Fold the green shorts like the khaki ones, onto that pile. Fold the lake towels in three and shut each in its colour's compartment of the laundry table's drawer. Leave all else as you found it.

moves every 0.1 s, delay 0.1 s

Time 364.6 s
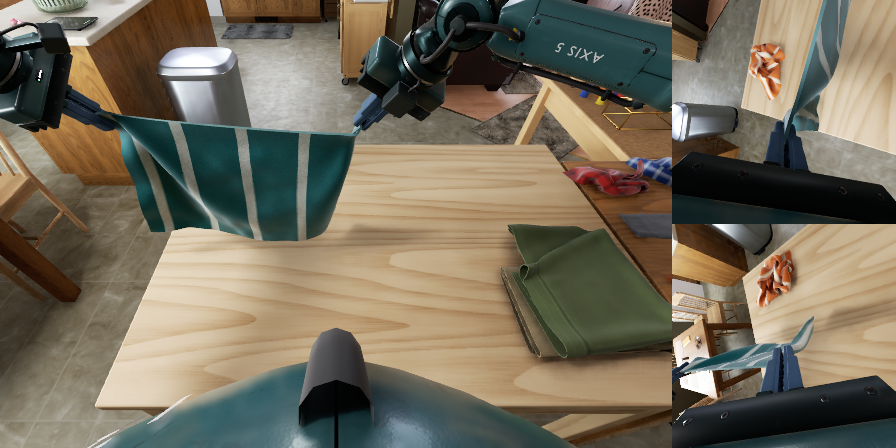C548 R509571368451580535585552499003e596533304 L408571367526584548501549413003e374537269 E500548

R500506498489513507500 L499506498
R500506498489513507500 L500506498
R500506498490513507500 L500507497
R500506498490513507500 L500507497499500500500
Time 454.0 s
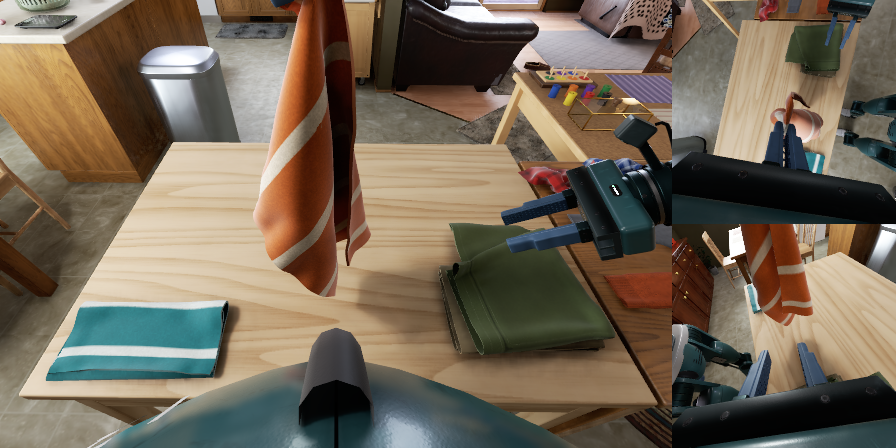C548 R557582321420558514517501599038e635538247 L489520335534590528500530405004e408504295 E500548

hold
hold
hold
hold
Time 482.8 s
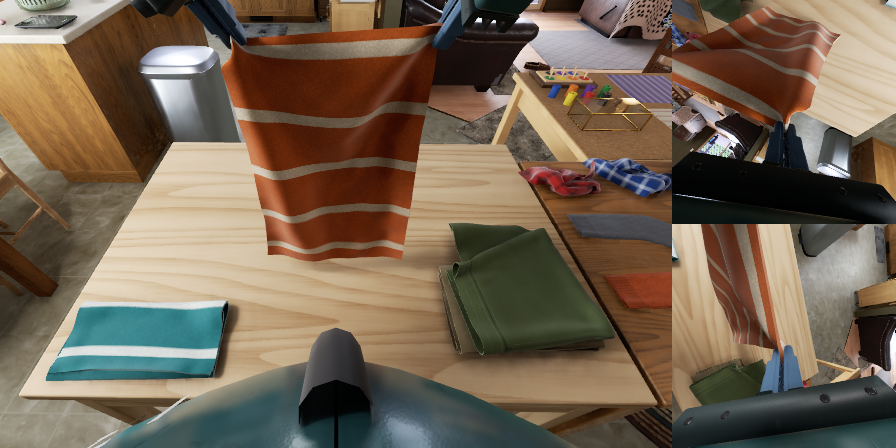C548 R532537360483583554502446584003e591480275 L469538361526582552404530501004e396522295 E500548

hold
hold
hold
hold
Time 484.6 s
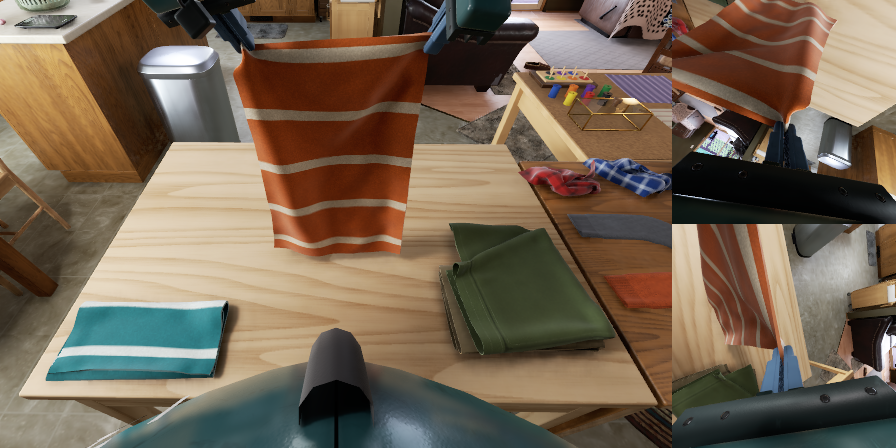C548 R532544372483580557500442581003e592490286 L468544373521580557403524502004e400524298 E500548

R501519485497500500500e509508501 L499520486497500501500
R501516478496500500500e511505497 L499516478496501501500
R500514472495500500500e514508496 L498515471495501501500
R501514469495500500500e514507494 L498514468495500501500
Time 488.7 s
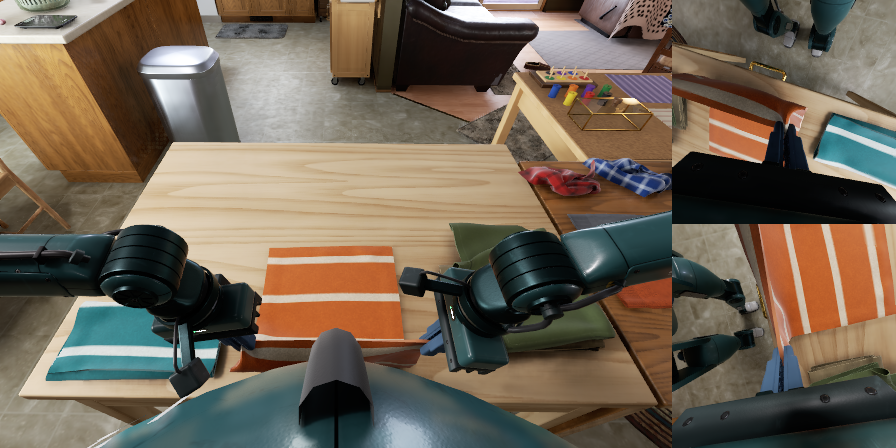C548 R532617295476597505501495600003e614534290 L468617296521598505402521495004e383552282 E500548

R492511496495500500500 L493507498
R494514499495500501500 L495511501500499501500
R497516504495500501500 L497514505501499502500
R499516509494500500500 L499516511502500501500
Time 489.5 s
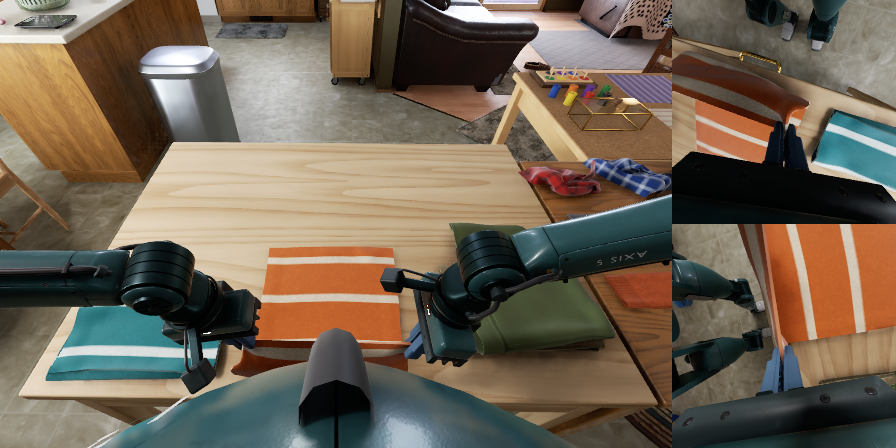C548 R529628298476597492501509600003e608540295 L466627301520598507402520495004e383556281 E500548

R500514514495500500500 L500516515502499500500
R500514514495500500500 L499516515502500500500e505503505
R500514515496500501500e491507506 L498515515502500500500
R500514514496500501500e491507506 L499514515
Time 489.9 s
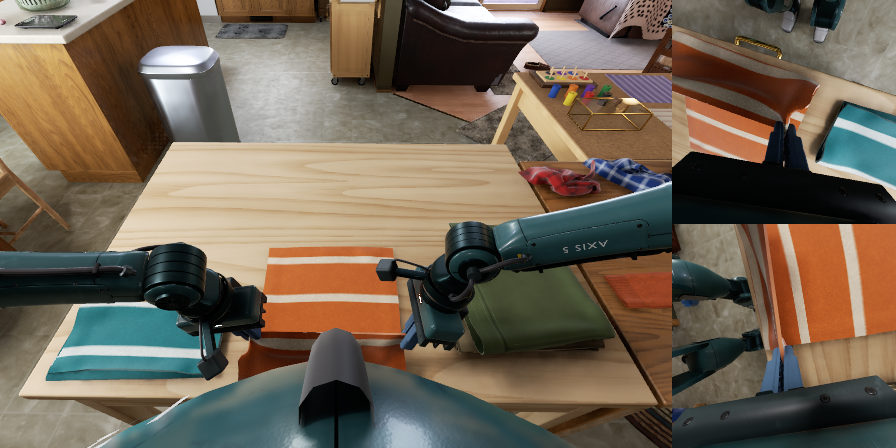C548 R529634304476596485501515599003e605543298 L466634307520598510402520495004e385558282 E500548

R501514514496500500500 L499515514502499501500
R500514514495500499500 L500515515
R500514515495500499500 L500515515502500500500
R500514515495499499500 L500515515502500500500
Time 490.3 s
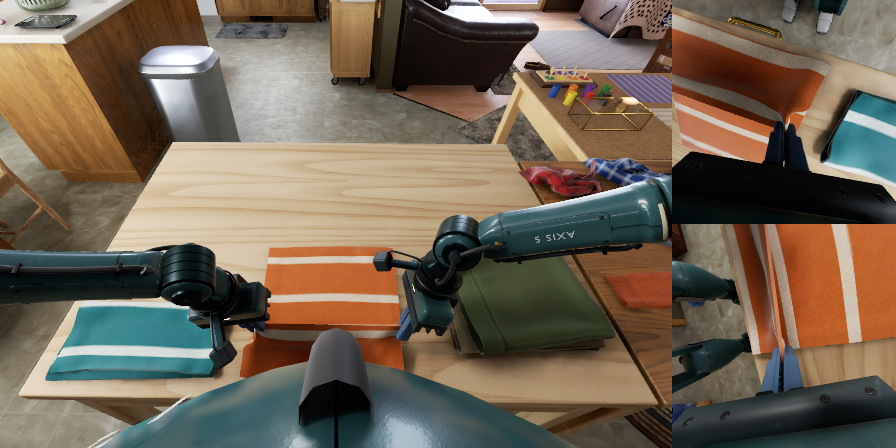C548 R529641311477595478501523597003e600548301 L465641315519597513402520495004e388561285 E500548

R501513515495499499500 L500514514503500500500
R501513514495500499500 L500514515503499501500
R501513514495500499500 L500514514503499501500
R501512513496500499500 L500513513
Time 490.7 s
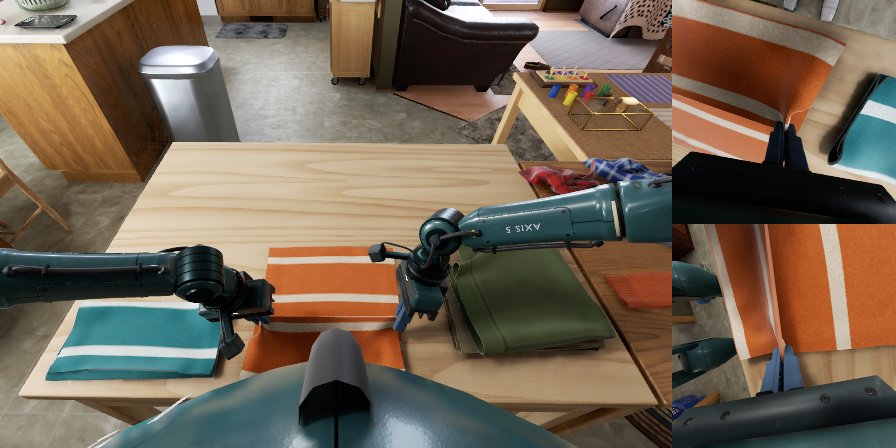C548 R529646317478593472500529596003e596552303 L465647320519597516402520496004e390563286 E500548

R500510512496500499500 L499511511502500500500
R500507509 L499508508
R501505506498500499500 L499506506501500500500
hold
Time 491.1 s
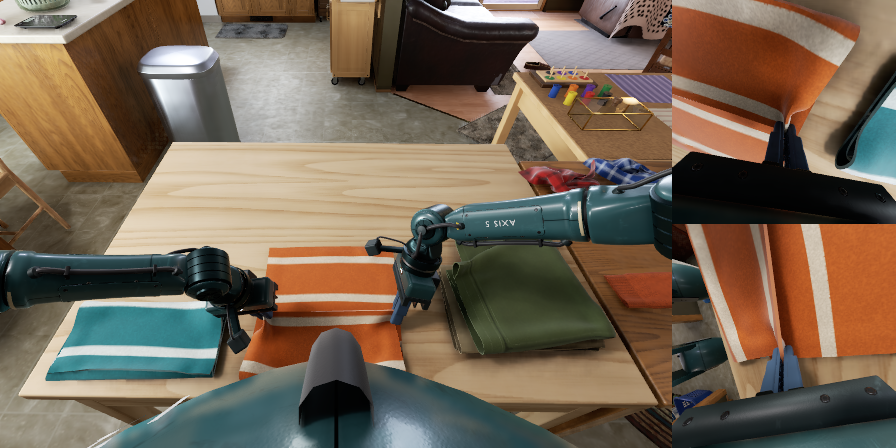C548 R529651322479592466501534594003e591557304 L465652325520596519402521496004e392566287 E500548

R500501501
L500500500
hold
R501500501500500501514 L499500500500499500514
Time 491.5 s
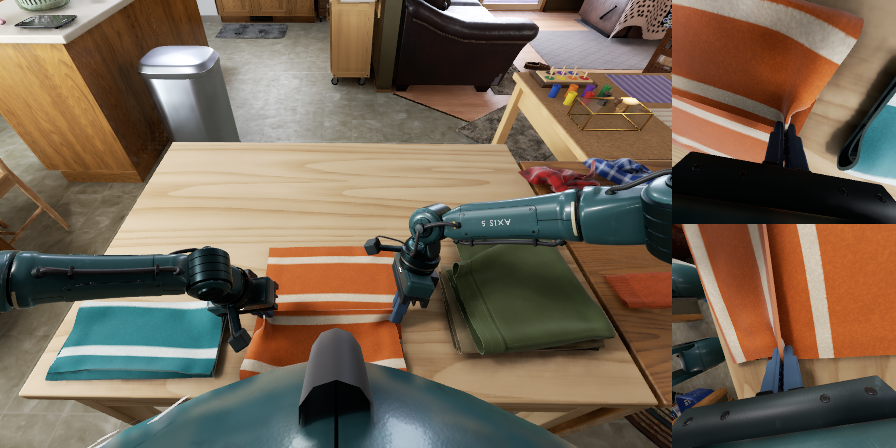C548 R529651323480592466501535594003e590558305 L465652326520596519402521496004e393566287 E500548

R501499503500500501509 L498499501500499500508
R500498504501500500517 L497497501500500501511
R499497505 L497496501
R500496505502500500516 L496497500500500500513
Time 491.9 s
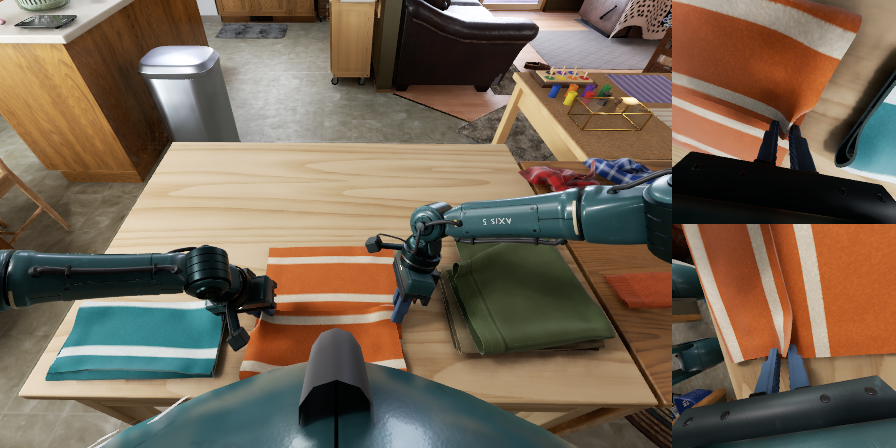C548 R529651324479592467500534594017e590557305 L464652326519596520402520496020e392566287 E500548

R500496506502500500500 L496498501
R500497505502500500500 L496497501
hold
R500500501
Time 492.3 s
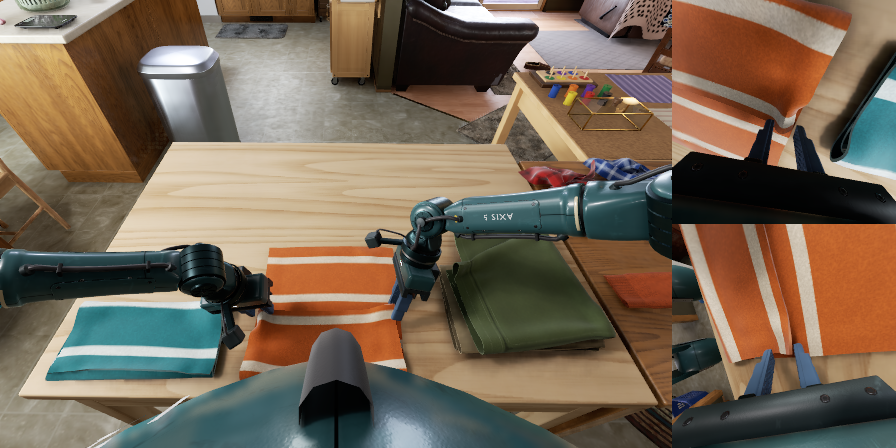C548 R529650326479593469500532595028e590556305 L463650326519596519402520496028e391565286 E500548

R500500501
hold
hold
R500497503501500500510 L499497500500499500510
R500493507503500499500 L497492501499497500500
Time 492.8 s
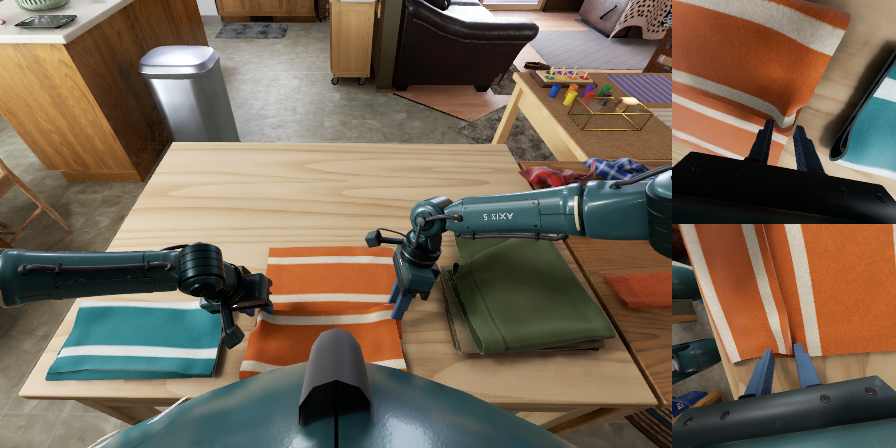C548 R529649326479593469500532595029e590556305 L463650326519596519402520496028e390564286 E500548

R500489511505500499500 L495487502499495500500
R500487514506500499500 L494485502498494499500
R500487517506500499500 L495487502497492499500
R500489517506500499500 L497488504497489500500
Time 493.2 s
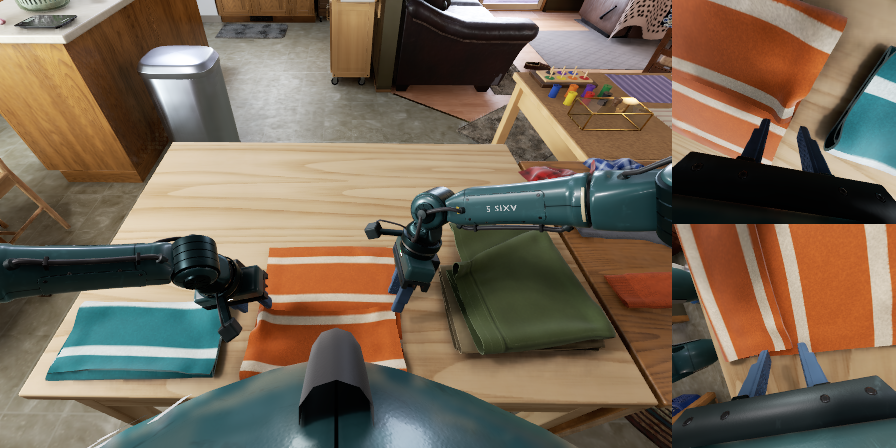C548 R529645331480595475501526597038e590553305 L461646327519596519403521489038e389562285 E500548

R500492516505500499500 L500490507497486500500
R500494514503500499500 L501492509496485499500
R500494513503500499500 L501493511496484499500
R500494513503500499500 L501494514496484500500
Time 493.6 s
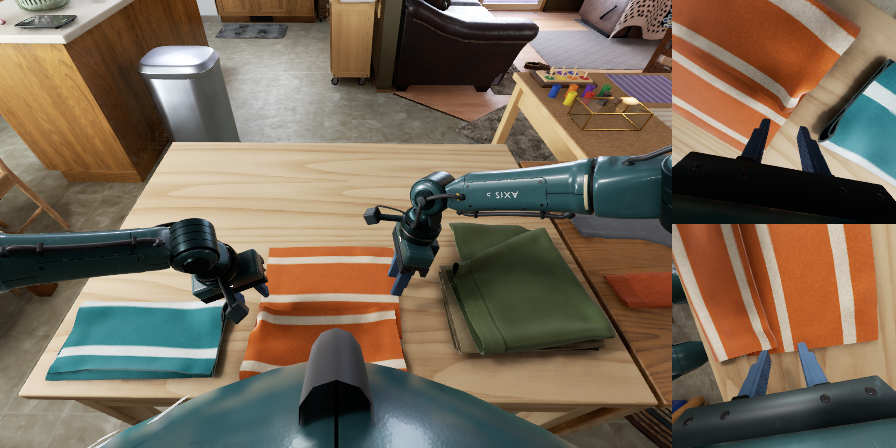C548 R529642337482597482501519598038e589550306 L460641330516597518407521470038e389561286 E500548

R500495512503500499500 L502494516496484500500
R501497511503500499500e495495503 L502495516496484499500
R501497511503500499500 L502495517496485499500
R500497511503499499500 L502496518496485500500
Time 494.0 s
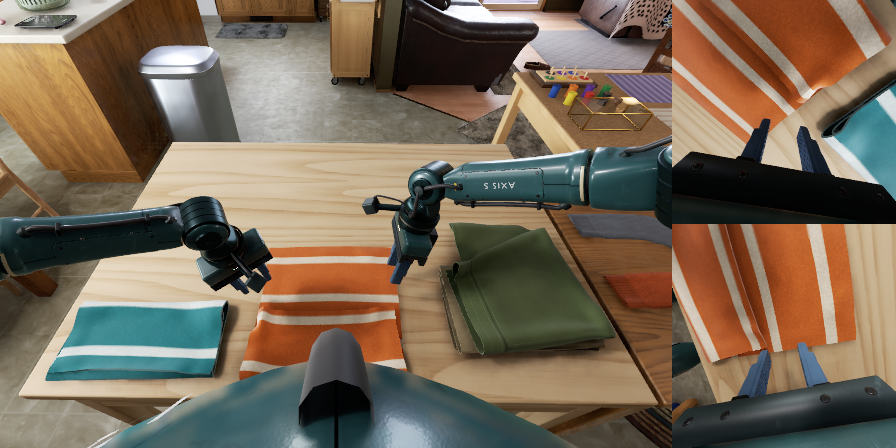C548 R529640343483598486501514599038e588549307 L461639336513598515417519447038e393561289 E500548

R500498511 L503497519496484499500
R501498511503500499500 L502498519496484499500
R500499511503500499500 L501498518496484500500
R500499512503500500500 L501498517496485500500
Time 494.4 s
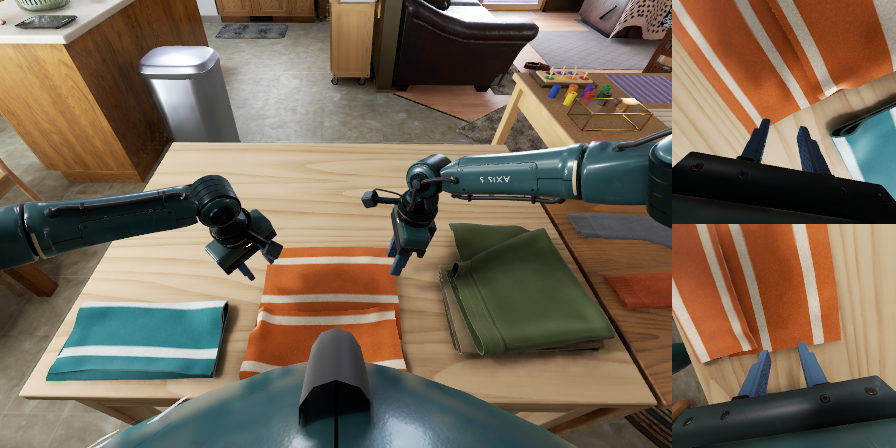C548 R529639347484598490501510599038e586548308 L461638344511599511432516428038e398562294 E500548

R500500512502500500500 L502500517496485499500e513499510
R501501513502500499500 L502501516496484499500
R500502513502500499500 L502502516496484500500
R500502514502500499500 L501503516496484500500
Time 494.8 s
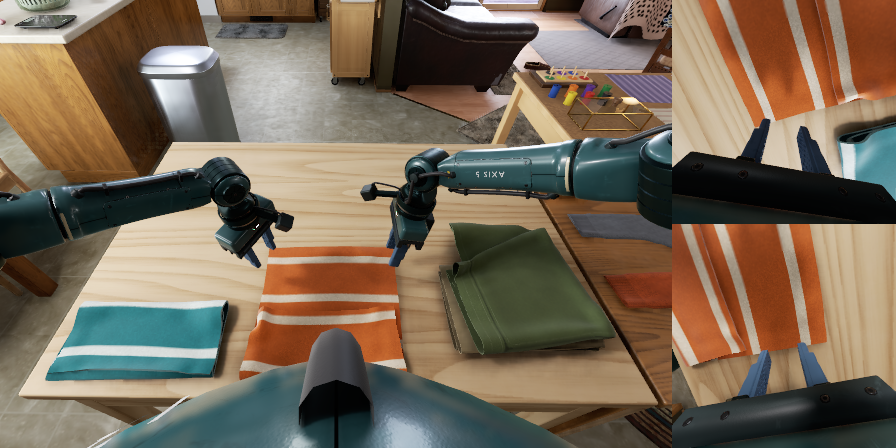C548 R529638354485599494501507600038e583549309 L462637352509599507454510412038e405562299 E500548

R500503514502500499500 L501505516496484499500
R500505515502500499500 L501506516496484499500
R500506514502500499500 L502507515496485500500
R500506514502500499500 L502507515497485500500
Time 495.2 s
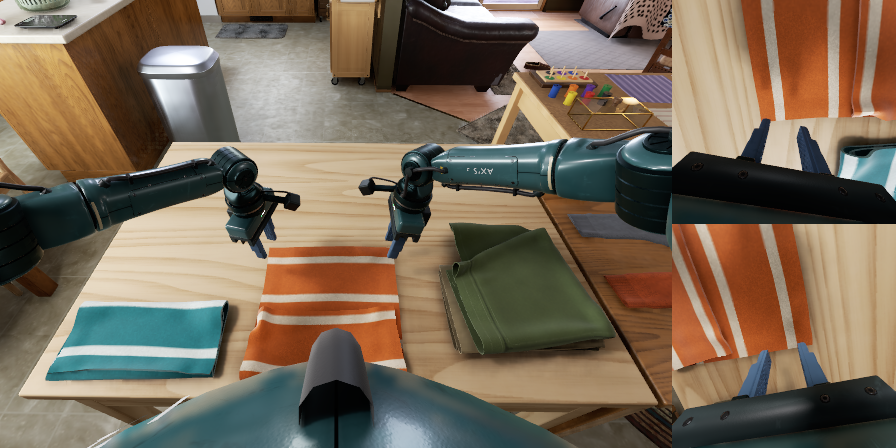C548 R529640359486599496501504600038e580551310 L463639358509600503474505404038e411564301 E500548

R500506513502500499500 L502507514497486500500
R500506511502500499500 L501507512497488500500
R500504509 L501505510498491500500
R501503507 L501504507499494499500
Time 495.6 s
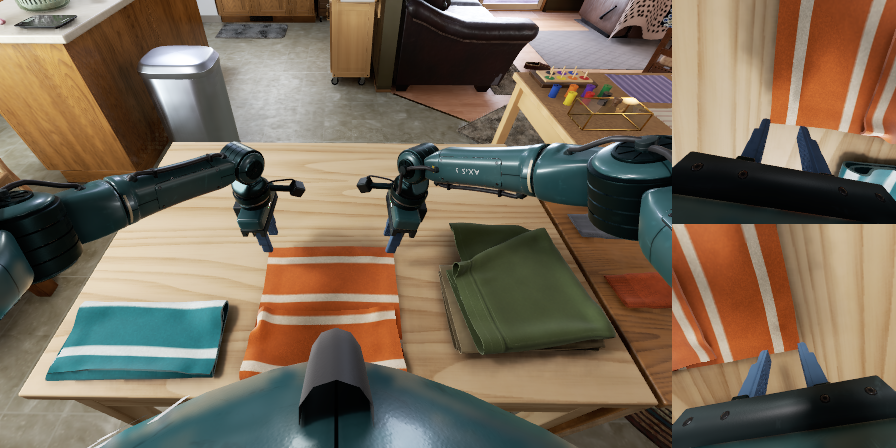C548 R529642364488599498501502600038e575554311 L463642364509600500494500400038e419566304 E500548

R500502503501500500500 L501502503500497499500
L500501501500499500500
hold
hold
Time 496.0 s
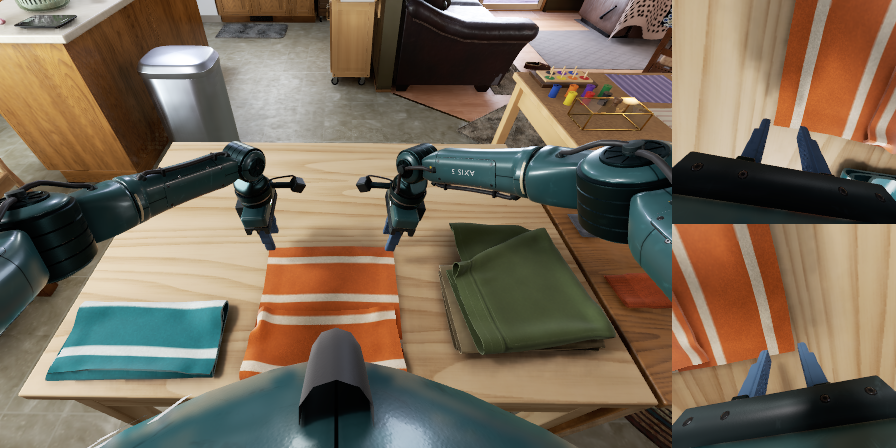C548 R529643366488599500501500600038e574555311 L464643366510600499500499400038e421567304 E500548

R500502501 L500502500
R500504501 L500505500
R500507500 L500508499
R500509499 L500510499
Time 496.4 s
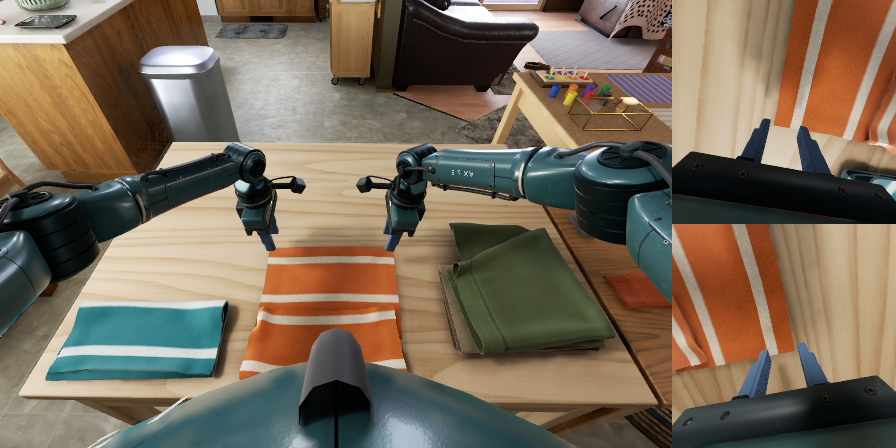C548 R529644366488599500501500600038e573555311 L464644366510600499500499400038e422567304 E500548

R500512499 L500513499
R500514499 L500514499
R500513500 L500513500
R500511500 L500512500
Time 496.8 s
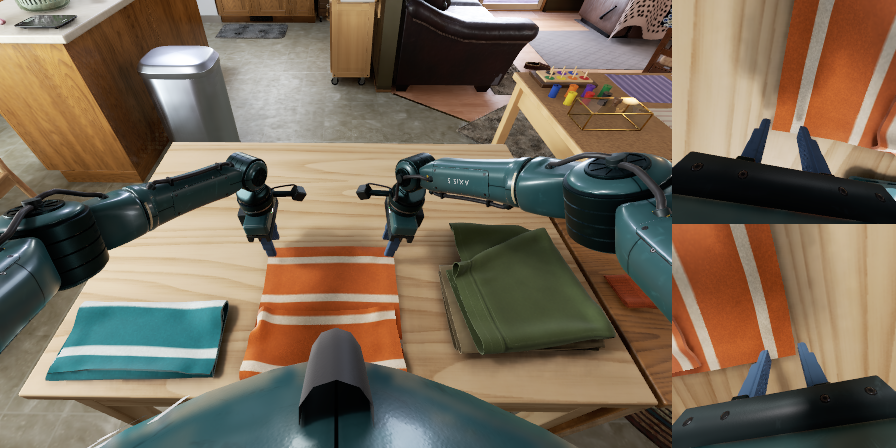C548 R529649366488599500501500600038e571559310 L464649365510600499500499400038e424570304 E500548

R500508500 L500509500
R500505500 L500506500
R500503500500501500500 L501503500
hold
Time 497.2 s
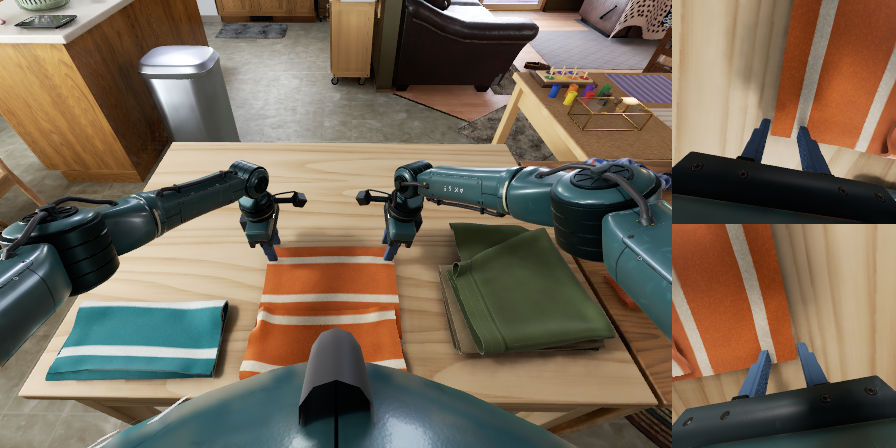C548 R529653366488599500501500600038e570561310 L464653365510600499500499400038e426571303 E500548

hold
hold
L500501500
R500502500 L500502500
R500503500 L500503500
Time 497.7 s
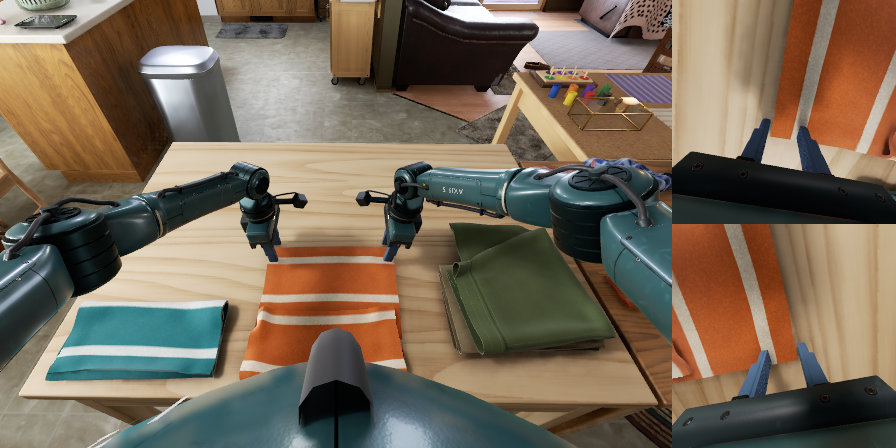C548 R529653366488599500502500600038e569562310 L464654365509600499500499400038e427572303 E500548

R499504500 L500503500
R500503501 L500504500
R500503500 L500504500
R500504500 L500504500
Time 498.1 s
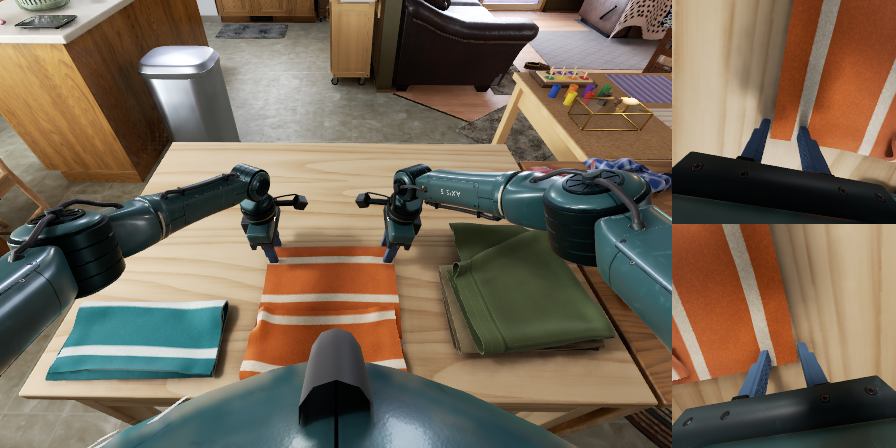C548 R529654366488599500502501600038e568563310 L464655366510600499500499400038e427572304 E500548

hold
R500504500500500500493 L500504500500499500493
R500504499 L500504499
R500503498500500500490 L500504498501500500490
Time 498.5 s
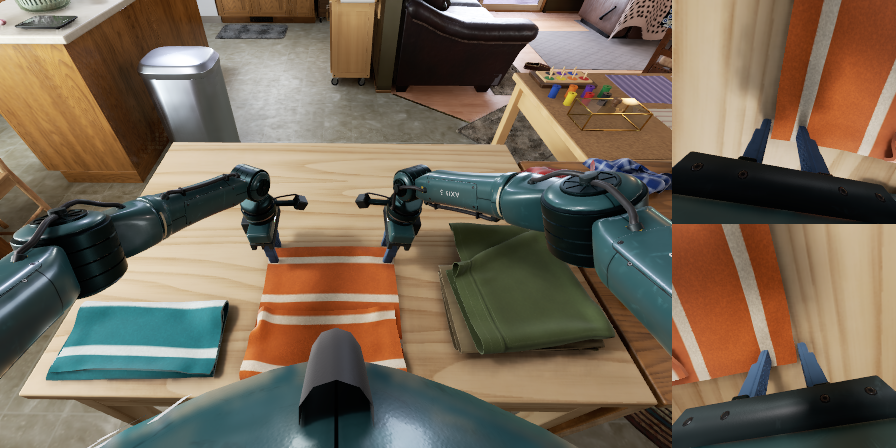C548 R529655366488599500502501600033e568563310 L464655366509600499500499400032e428572304 E500548

R500504499 L500504498
R500504499500500500494 L499504499500500500497
R500503498 L499504498
R501504498500500500495 L500504499500500500494
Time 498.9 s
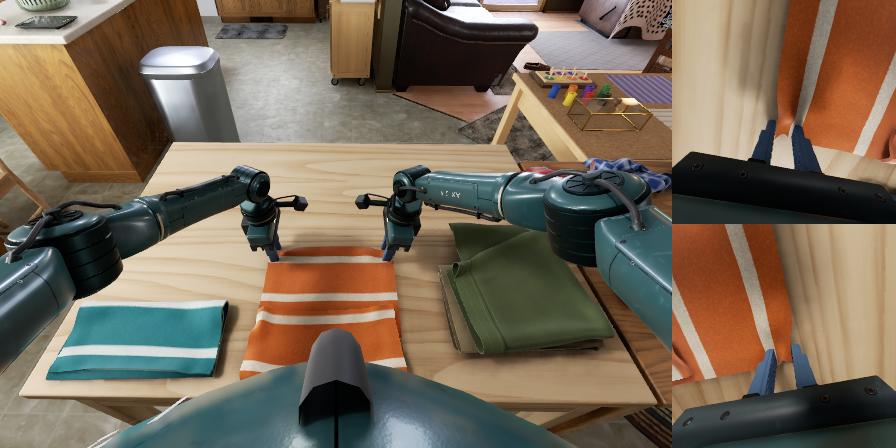C548 R529655366488599499502501600022e569563310 L464655365510600499500499400023e426573304 E500548

L500504498
R501504499500500499495 L499504498500500500495
R500504498
R500504498500499500496 L499504498500500500496
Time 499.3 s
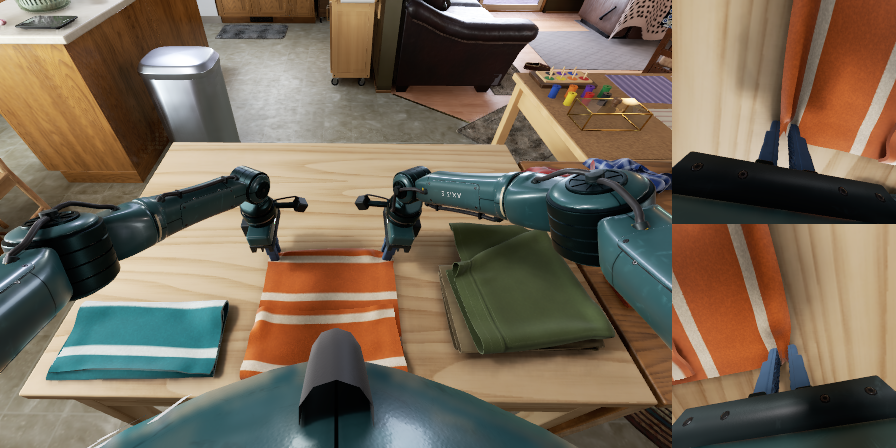C548 R529655365488599499502501600013e569563310 L464655364510600499500499400013e426573303 E500548

R501503497
R501504498500500500497 L499504498500500501497
R501504498
R501504498 L499504498
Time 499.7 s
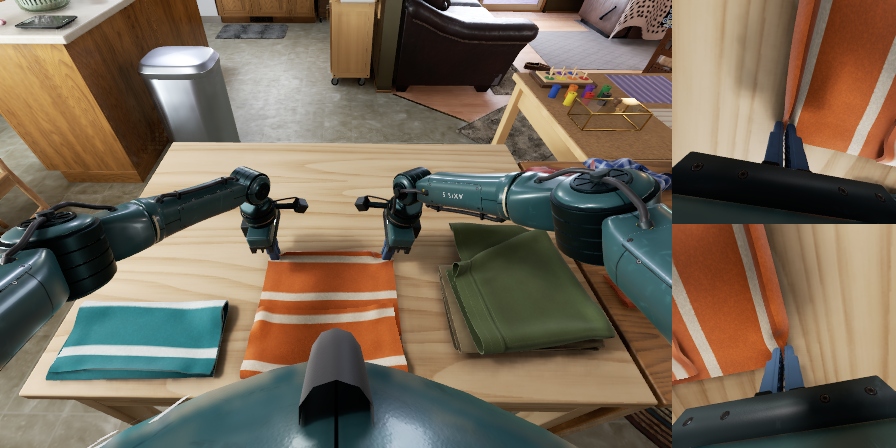C548 R529655364488599500502501600004e570562310 L464655364509600499500499400004e425573303 E500548

L499504497
R501504497
hold
hold
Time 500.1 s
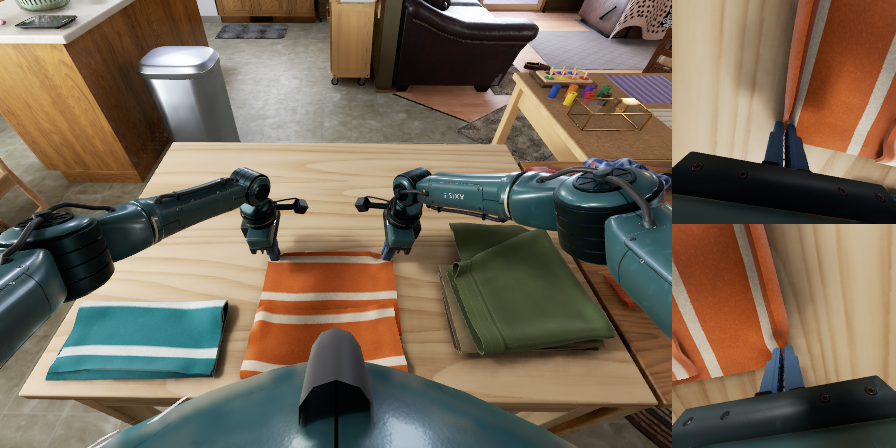C548 R529655364488599500501500600004e571562310 L464655363509600500500500400004e424573303 E500548

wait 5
R501501497 L499501497
R501498495 L499498496
R501493493 L499493495
R500488491500499501500 L499487493500499499500
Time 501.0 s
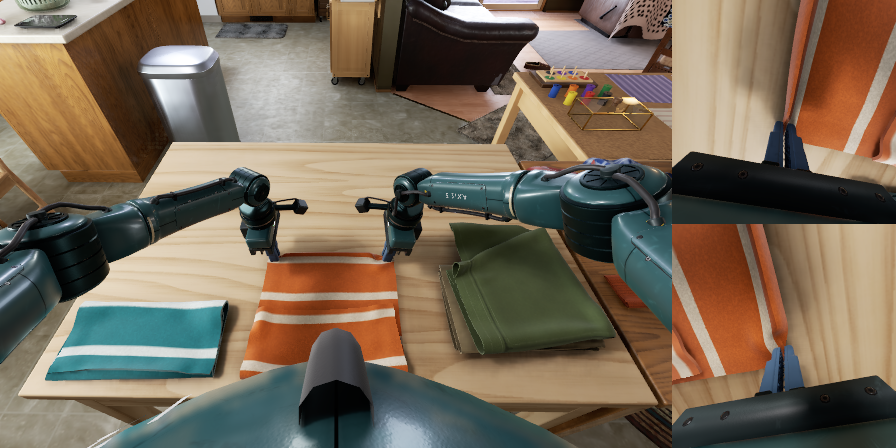C548 R529653361488599499501501600004e573560309 L464654361509600499500499400004e422572302 E500548

R500484489 L500483491
R501483487 L500483489
R501482487 L500483487
R501483486499500500500 L500483486
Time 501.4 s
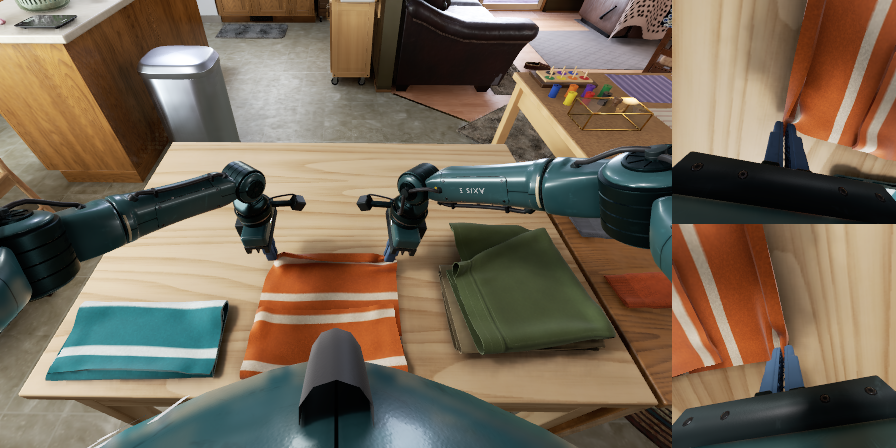C548 R529647357487599500500500600004e579555309 L464647357510600499501499400004e416570301 E500548

R500483485 L500483485
R499484485 L499484485
R499484485 L500484485
R500485485 L500484484
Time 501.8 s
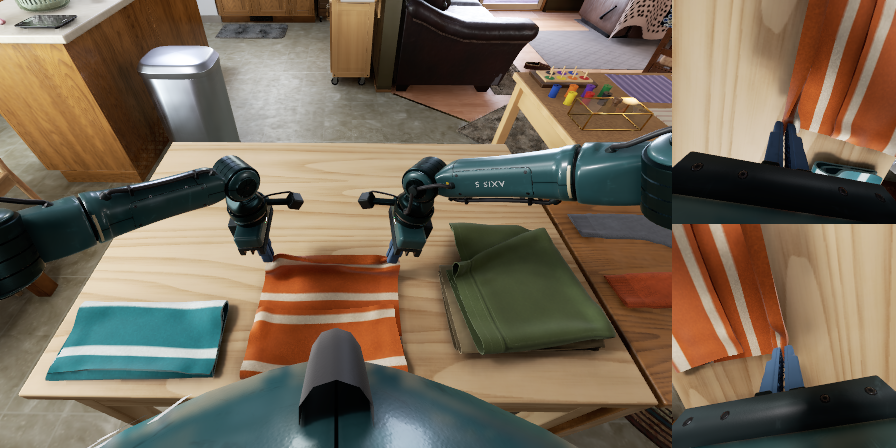C548 R529640351487599499500501600004e585549308 L464640351510600500501500400004e409567299 E500548

R500484485 L500483484
R500482484 L500482484e488489497
R500481483 L500481484
R500482483 L500482484
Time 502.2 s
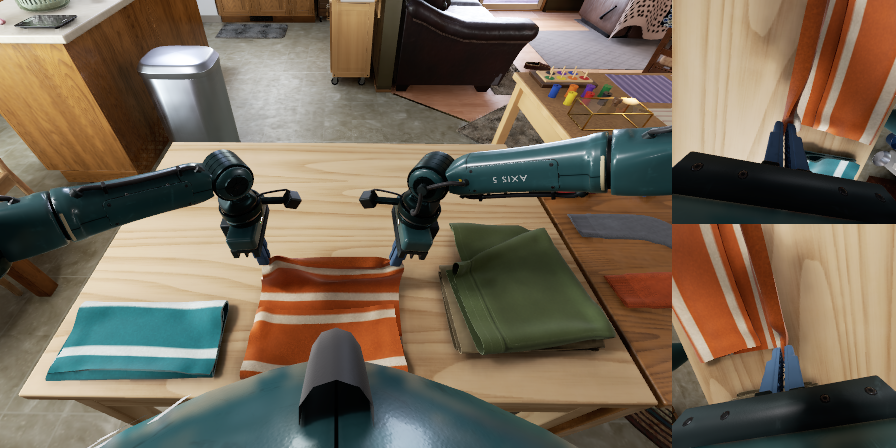C548 R529632344487599499500501600004e590543307 L464632344510600500501500400004e403564297 E500548

R500483483 L499484483
R500485484 L499486483
R500489484 L500489483
R500494483e505491497 L500494483
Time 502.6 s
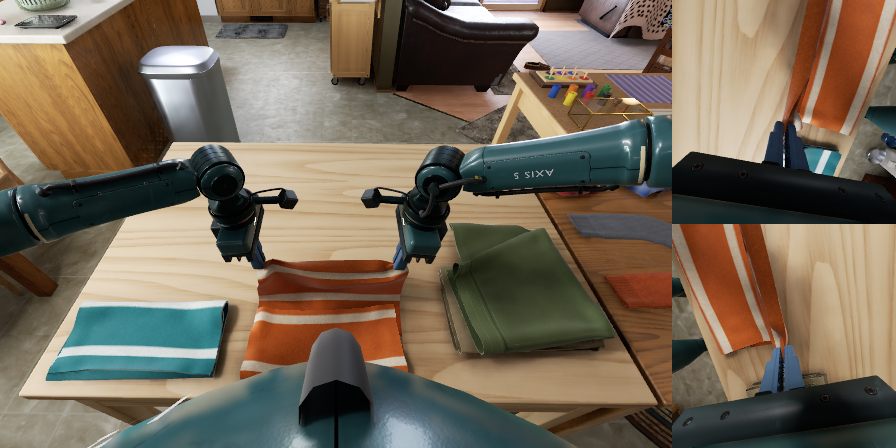C548 R529626337487599499500501600004e595538305 L464626337510600500501500400004e398561294 E500548

R499499482501500500500 L500499482500500500500
R499504482502500500500 L499504482502500500500
R500508482502500500500 L499509482502500500500
R500511482502500500500 L500511483502500500500
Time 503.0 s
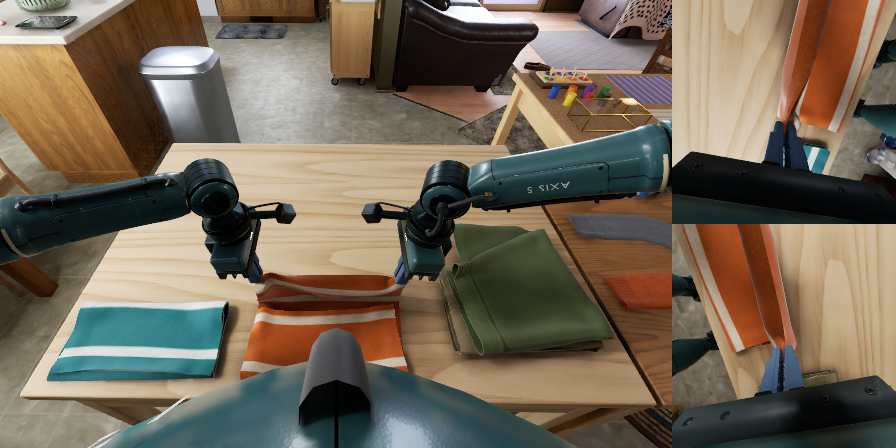C548 R529626329487599501501499600004e597536303 L464627329510600501501501400004e395561291 E500548

R500514482502500500500 L500514482502500500500
R500515482503500500500 L500515482503500500500
R500516482503500500500 L500516482503500500500
R500515482503500500500 L500515482503500500500
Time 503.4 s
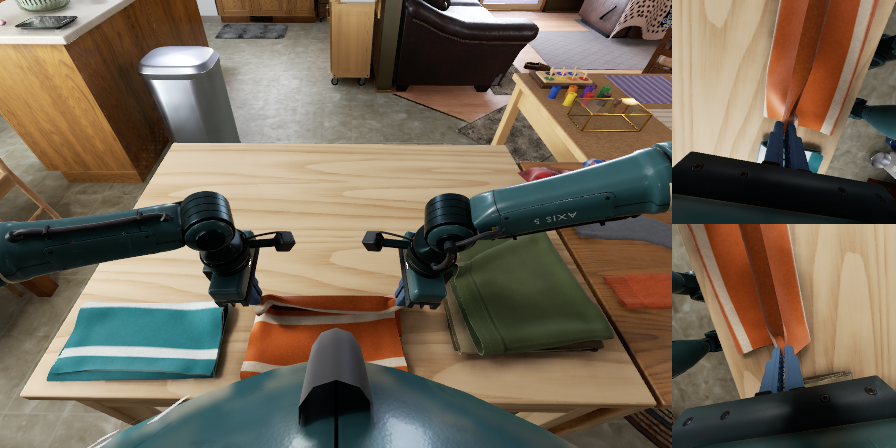C548 R529632321487599505500495600004e598538303 L464633322510599505501505400004e392564288 E500548

R500514482503500500500 L500514482503500500500
R500513482503500500500 L500513483503500500500
R500513483503500500500 L500513483503500500500
R500513484503500500500e506521494 L500513483503500500500
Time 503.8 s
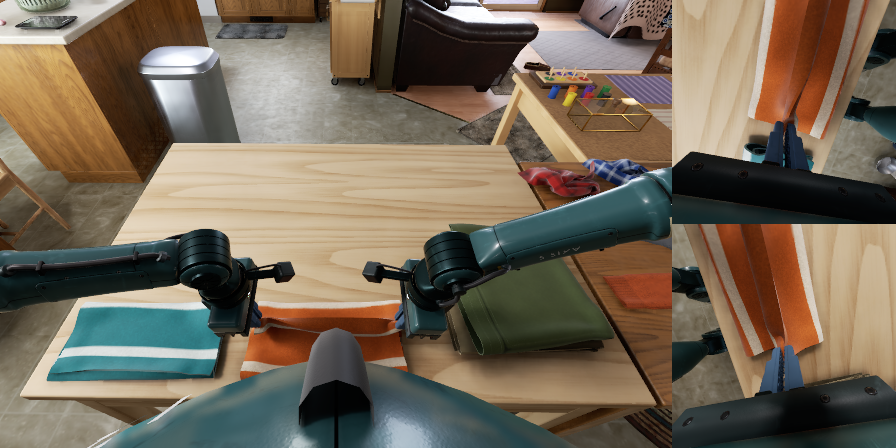C548 R529638314487599510501490600004e599543302 L464639314510599510501509400004e390567284 E500548

R500513483503500500500e506521494 L500513483503500500500
R501513483504500500500 L500513482504500500500
R500513483504500500500 L499513483504500500500
R500513483503500500500 L499513483503500500500
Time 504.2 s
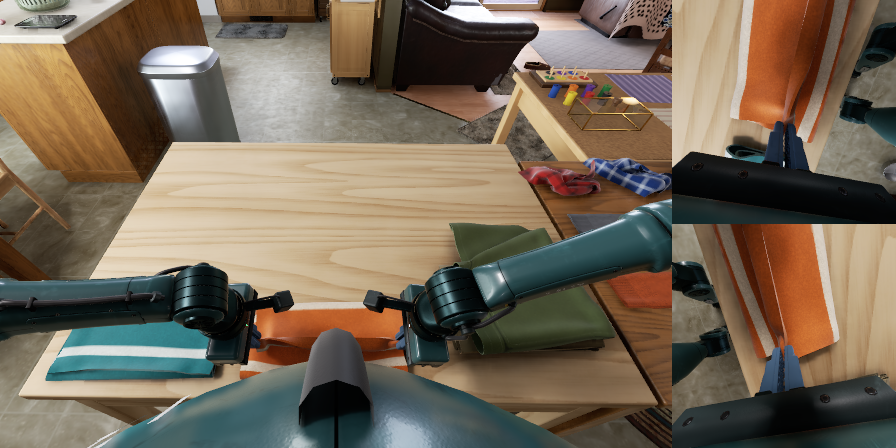C548 R529643306487598515500485599004e601550300 L464644306510598515500515401004e389570280 E500548

R500512485503500500500 L500512485503500500500
R500511487503500500500 L500510487503500500500e499504495
R500508490502500500500 L500508490502500500500
R500505493 L500505494501500500500
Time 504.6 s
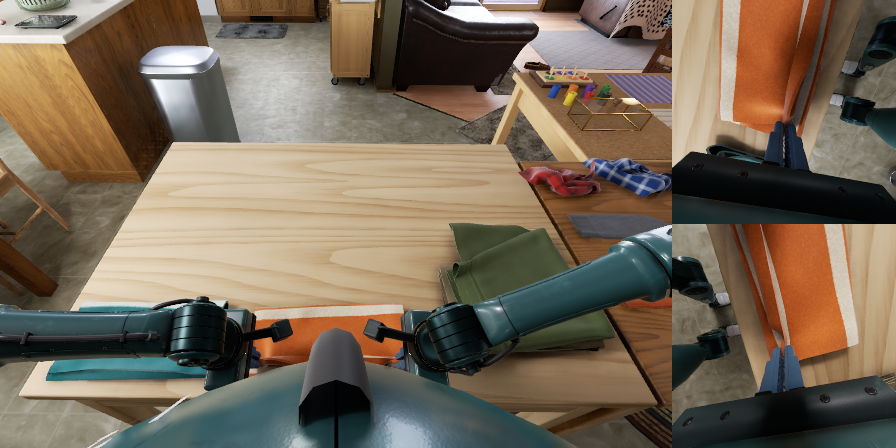C548 R529648300486597519500481598004e601557298 L464648300510598519501519402004e388573277 E500548

R501503496501500500500 L500503497
hold
hold
hold
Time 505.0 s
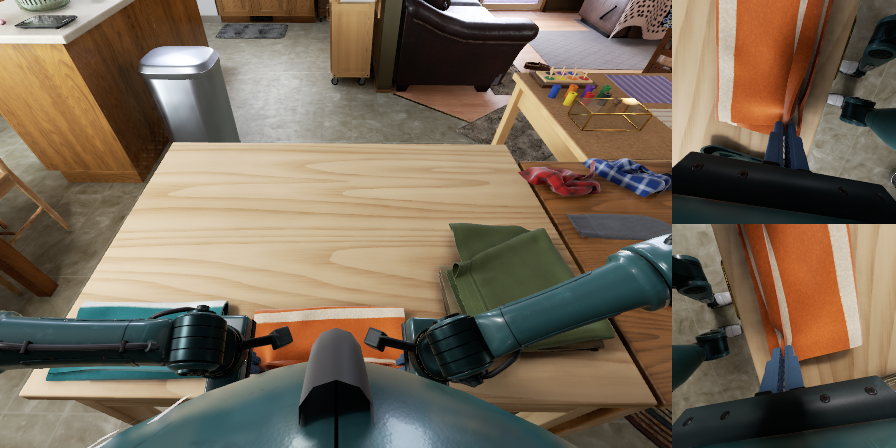C548 R529649299486597520500480598004e601558298 L464650299510598519501519402004e388574277 E500548

R500497503499500500500 L499497503
R500494506 L500494506
R500490509498500499500 L500491510498500500500
R499487512497500499500 L500488513497500500500
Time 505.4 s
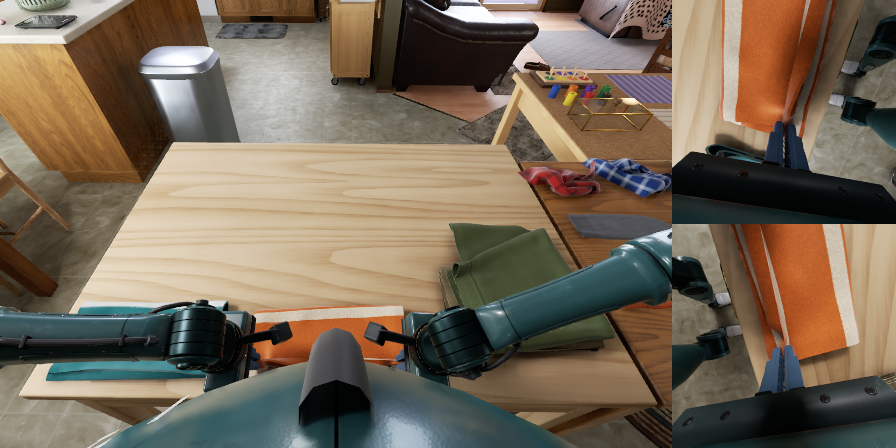C548 R529648301486597519500481598004e601557298 L464648301510598519501519402004e388573277 E500548

R499485516497500500500 L500485517497500500500
R499485518497500500500 L500485519497500500500
R499485519497500500500e499481505 L500485522497500501500
R499486520497500500500e498481505 L501486522497500501500
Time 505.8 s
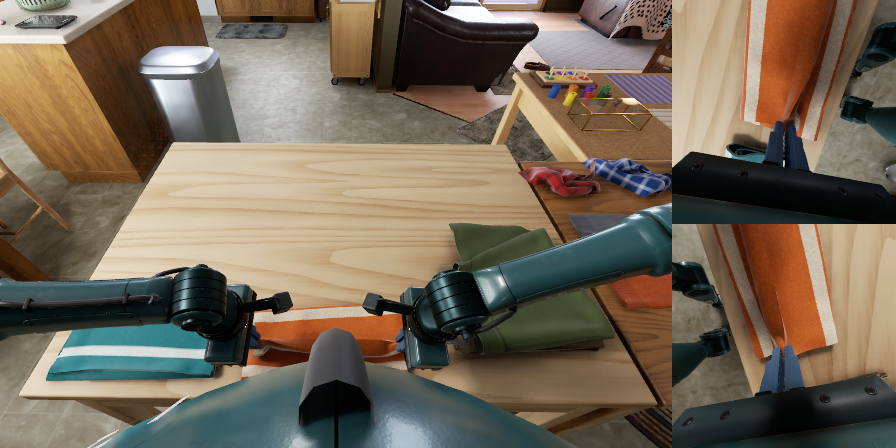C548 R529641307487598514500486599004e601551300 L464642308510599514501514401004e388570280 E500548

R500487520496501500500e497484504 L501487522497500500500
R500489520496501500500e498487503 L500488523497500500500
R500491521496500500500e497490503 L500490523496500500500
R501491523496500500500e496491503 L500492523496500500500
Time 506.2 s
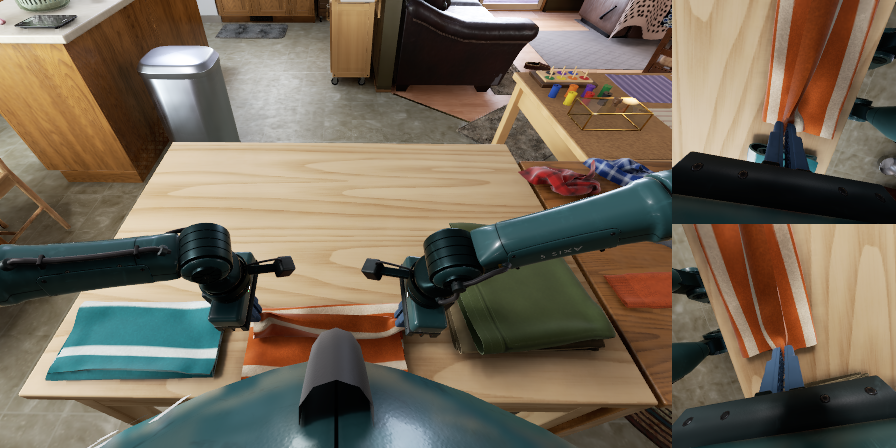C548 R529636316487599509501491600004e600544301 L464636318509599509500509400004e390566285 E500548

R501492523496500500500 L500493523496500500500
R501493523496500500500 L500492524496500500500
R500494522496500500500 L500494522496500500500
R500495519497500500500 L500495520497500500500
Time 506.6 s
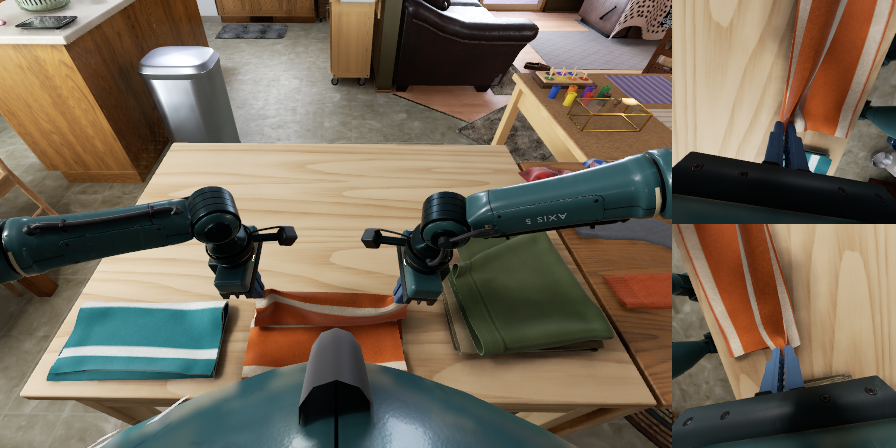C548 R529633326487599503501498600004e598541303 L464633328509600503500503400004e394564290 E500548

R500497515498500500500 L500497514498500500500
R501499510 L500497510498500500500
R501499505499500500500 L500499506
L500500502
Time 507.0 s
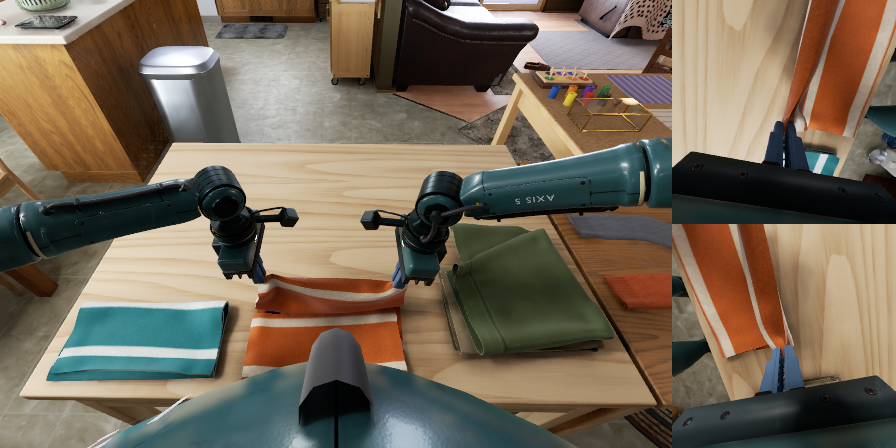C548 R529632332487599500501500600004e596541304 L464632334509600499500499400004e397563293 E500548

hold
hold
hold
hold
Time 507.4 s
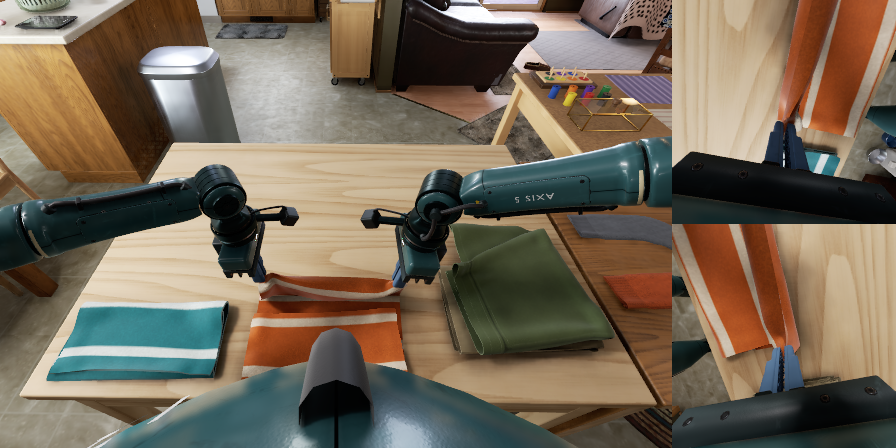C548 R529632332487599499501501600004e596541304 L464632334509600499500499400004e398563293 E500548

hold
hold
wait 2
R500501498 L500501498
R500502494501500500500 L500502495501500500500
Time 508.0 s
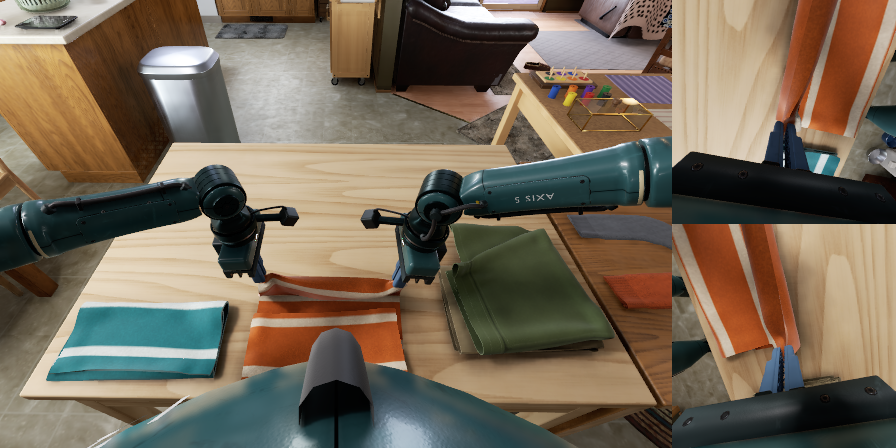C548 R529632332487599499501501600004e596541304 L464632334509600499500499400004e398563293 E500548

R501503490502500500500 L500503491502500500500
R501504487503500500500 L500504488502500500500
R500505485503500500500 L499505485503500500500
R500506483503500500500 L499506484503500500500
